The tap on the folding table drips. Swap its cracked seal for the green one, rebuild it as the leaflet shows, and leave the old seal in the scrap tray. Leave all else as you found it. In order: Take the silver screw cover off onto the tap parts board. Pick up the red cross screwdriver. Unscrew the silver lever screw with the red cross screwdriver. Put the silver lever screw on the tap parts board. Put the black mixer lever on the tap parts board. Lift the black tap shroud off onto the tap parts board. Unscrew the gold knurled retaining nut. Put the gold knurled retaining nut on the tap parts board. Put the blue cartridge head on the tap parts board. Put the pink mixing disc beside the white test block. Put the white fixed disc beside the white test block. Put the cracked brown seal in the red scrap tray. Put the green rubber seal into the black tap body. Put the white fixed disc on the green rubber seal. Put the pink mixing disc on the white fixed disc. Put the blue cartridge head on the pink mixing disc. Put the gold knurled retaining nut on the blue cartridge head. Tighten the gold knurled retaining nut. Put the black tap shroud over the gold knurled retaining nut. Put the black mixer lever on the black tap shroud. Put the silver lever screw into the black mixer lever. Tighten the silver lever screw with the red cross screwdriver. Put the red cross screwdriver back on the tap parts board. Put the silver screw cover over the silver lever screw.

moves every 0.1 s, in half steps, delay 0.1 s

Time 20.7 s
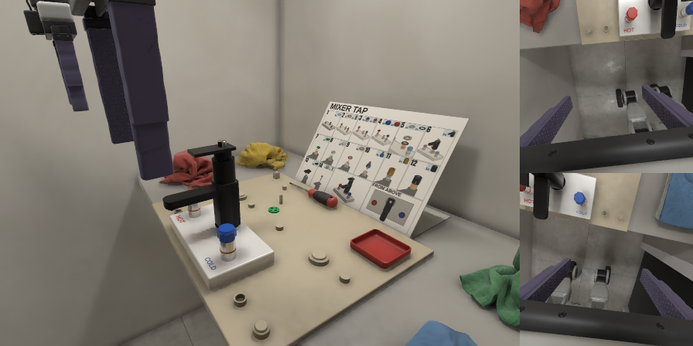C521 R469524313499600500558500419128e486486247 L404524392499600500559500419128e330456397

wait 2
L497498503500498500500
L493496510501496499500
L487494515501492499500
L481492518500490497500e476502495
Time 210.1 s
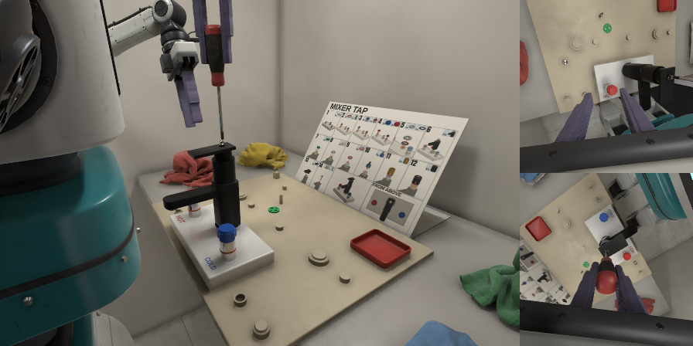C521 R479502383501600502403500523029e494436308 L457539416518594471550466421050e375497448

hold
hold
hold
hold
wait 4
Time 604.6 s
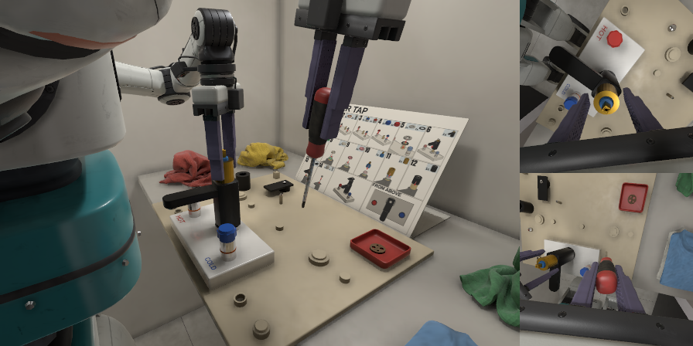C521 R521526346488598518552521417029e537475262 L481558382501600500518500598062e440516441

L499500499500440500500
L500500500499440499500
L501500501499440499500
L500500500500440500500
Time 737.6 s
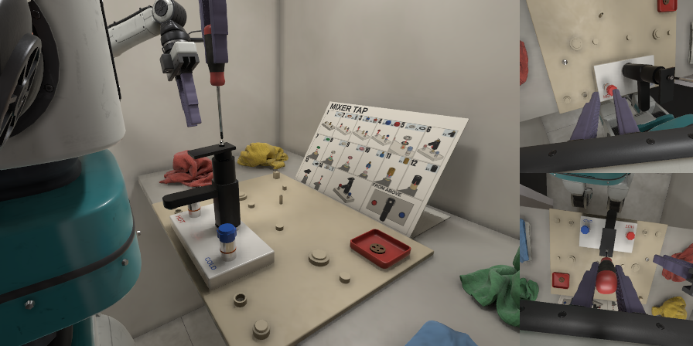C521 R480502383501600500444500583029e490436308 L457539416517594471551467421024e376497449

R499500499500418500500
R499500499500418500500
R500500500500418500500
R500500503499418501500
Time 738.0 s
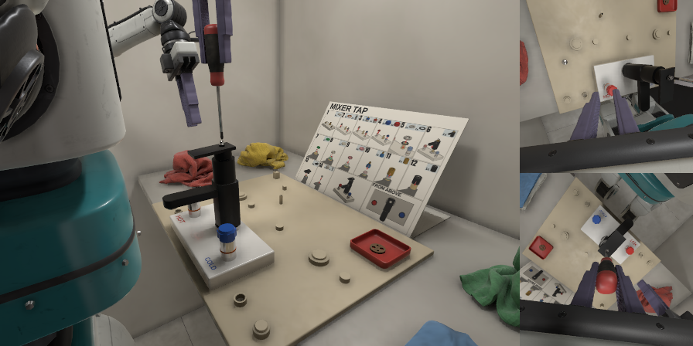C521 R479502383501600501406501534029e497439309 L457539416517594471551467421024e376497449

R501500501500418503500e517512506
R500500497501416501500e513508502
R497500497501416499500e517514503
R500500500500416500500e518518510
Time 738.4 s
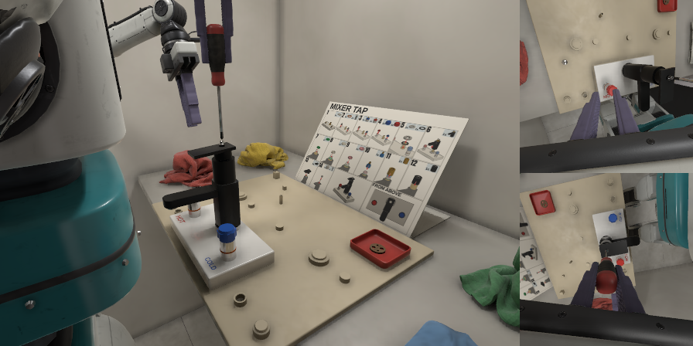C521 R479502382500600502404500470029e501443310 L457539416517594471551467420024e376497449

R501500501499418501500
R500500500500418500500
R500498500500416500500
R501498499500416500500
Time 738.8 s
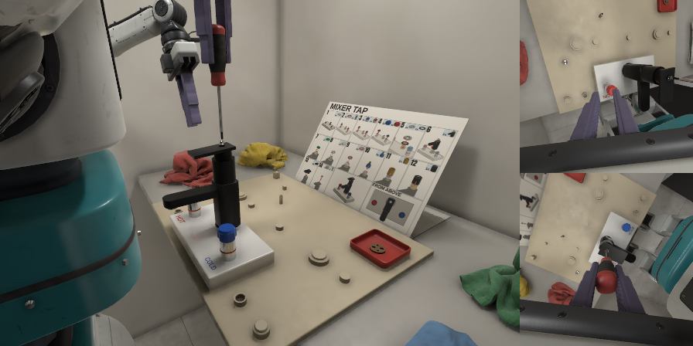C521 R479502382499600501441500419029e506447312 L457539416517594471551467420024e376497449

R501500499500418500500
R499500499500418500500
R499500499500416500500e507516510
R500500500500416500500e504514510
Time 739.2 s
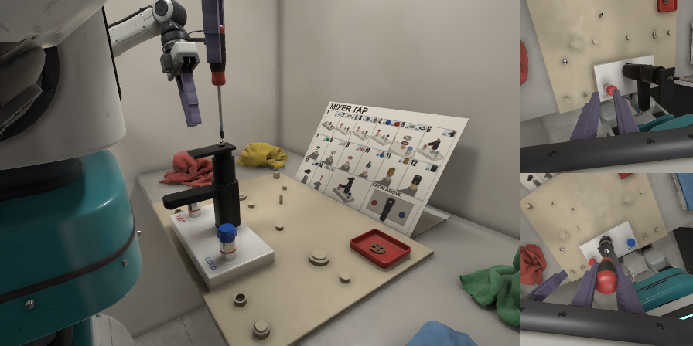C521 R480502382498600500501500400029e509452315 L457539416517594471551467420024e376497449

R500500500500418500500e507516513
R499500501499436499500
R500500500500470500500
hold
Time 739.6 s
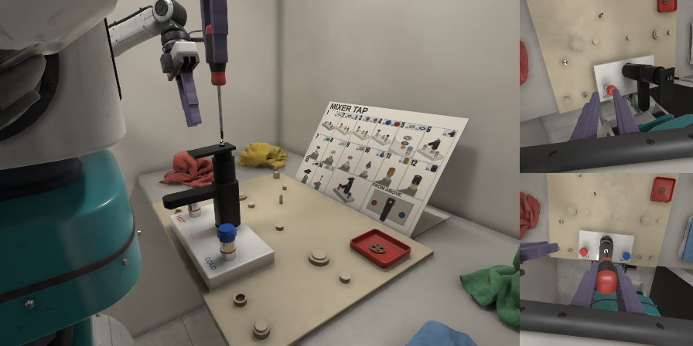C521 R480502382499600499551500414029e510455317 L457539416517594471551467420024e376497449

R500500500500500500500
hold
hold
hold
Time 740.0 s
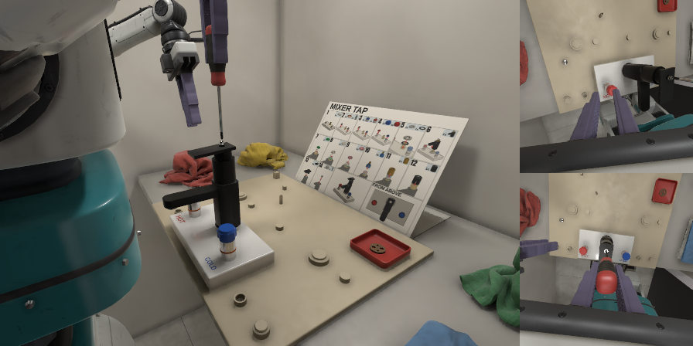C521 R480502382498600499552500415029e511456317 L457539416517594471551467421024e376497449

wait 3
R501498501
hold
hold
R499500501
hold
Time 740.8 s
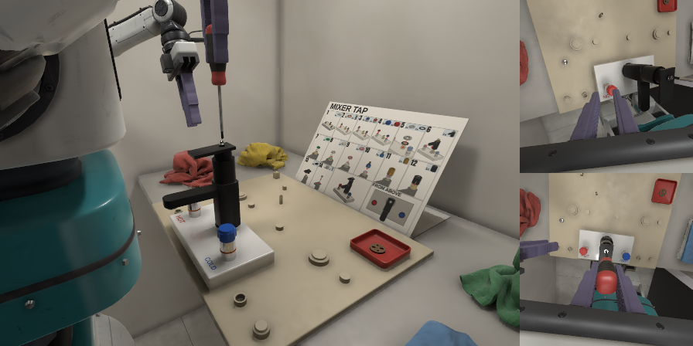C521 R480502382498600499552500414029e510456317 L457539416517594471551467421024e376497449

hold
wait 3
R500502500
R500506500
R501506499
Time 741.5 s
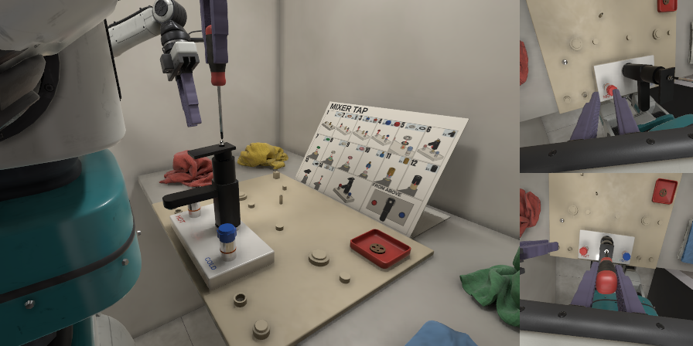C521 R480502382498600499552500415029e510456318 L457539416517594471551467421024e376497449

R500504500
R500504500
R500506500
R500506500
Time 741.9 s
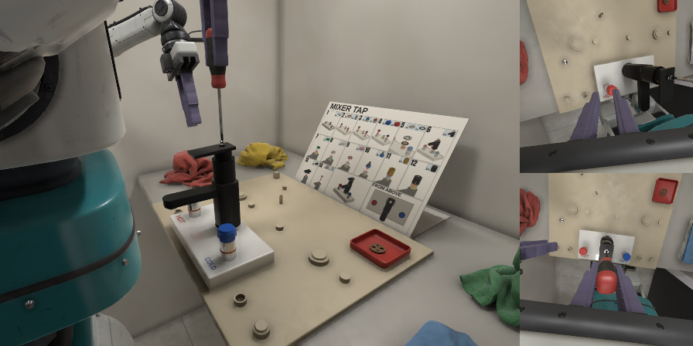C521 R480503382498600499552500415029e511456318 L457539416517594471551467420024e376497449

hold
hold
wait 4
R500508500
hold
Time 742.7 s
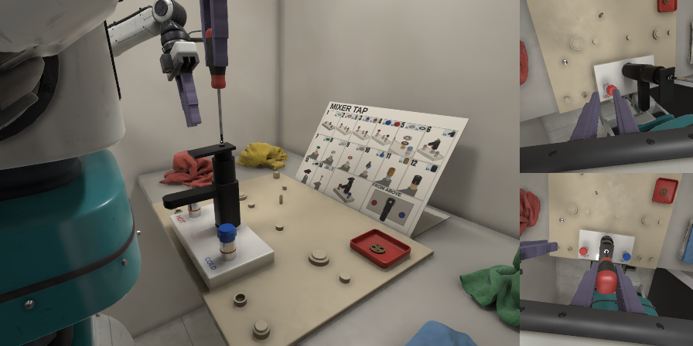C521 R480503382498600499552500414029e511456318 L457539416517594471551467421024e376497448

R501506501500510500500
R501506501500532500500
R500508500500548500500
R500508500500552500500
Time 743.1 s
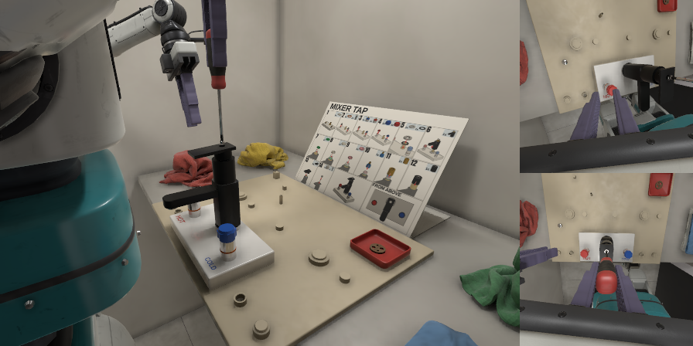C521 R480503382498600500538500407029e511456317 L457539416517594471551467420024e376497448

R500508500500552500500
R500508503499554499500
R500508503499554499500
R500508500500552500500
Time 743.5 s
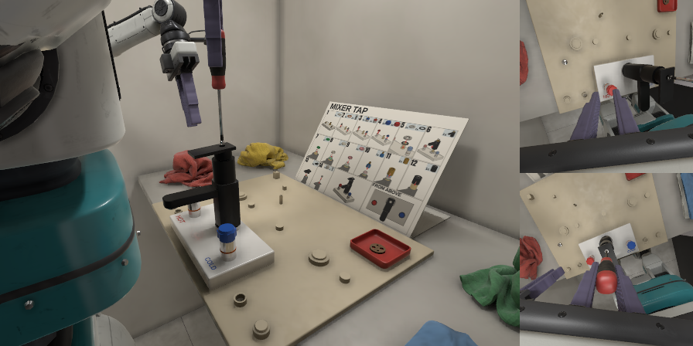C521 R479503382498600500498500400029e510454316 L457539416517594471551467420024e376497448

R501508501500552500500
R500508500500552500500
R500508500500554500500
R500508500500554500500
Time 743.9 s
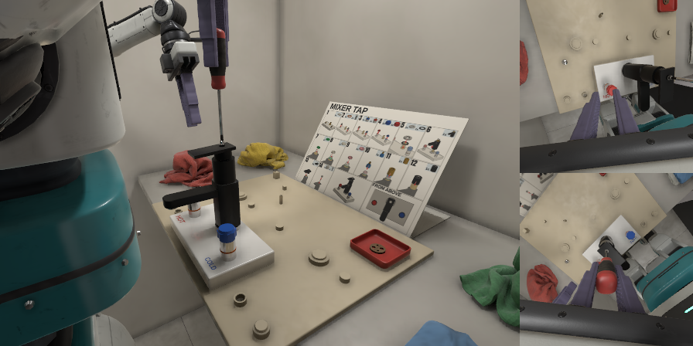C521 R479503382498600501460500409029e509451314 L457539416517594471551467420024e376497449

R500508503499552499500
R500508503499552499500
R500508500500552500500
R501508501500554500500
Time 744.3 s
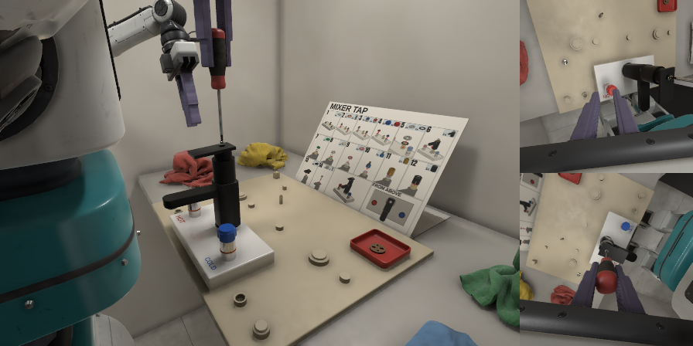C521 R479503383499600501427500432029e507449314 L457539416517594471551467421024e376497449

R500510500500554500500
R500508500500552500500
R501508499500552500500
R501508499500554500500
